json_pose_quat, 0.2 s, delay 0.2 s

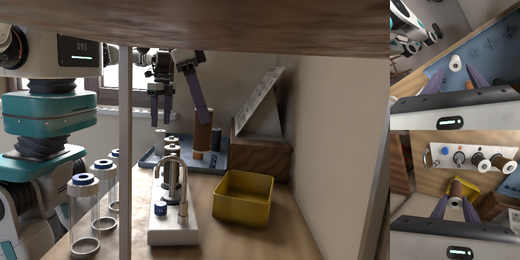R 567 -126 263, 36 9 -93, -25 97 0, 43. L 292 316 143, 0 0 -100, 30 95 0, 70. Base. Camera 707 -806 381, -23 95 -21, 97 24 5
{"right": {"position": [0.567, -0.126, 0.263], "rotation": [0.186, -0.124, 0.974, 0.025], "gripper": 0.043}, "left": {"position": [0.292, 0.316, 0.143], "rotation": [0.000, 0.152, 0.988, -0.002], "gripper": 0.070}, "base": [0.000, 0.000, 0.000]}

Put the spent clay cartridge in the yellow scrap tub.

{"right": {"position": [0.641, -0.108, 0.250], "rotation": [0.191, -0.124, 0.974, 0.025], "gripper": 0.037}, "left": {"rotation": [0.000, 0.152, 0.988, -0.003]}}
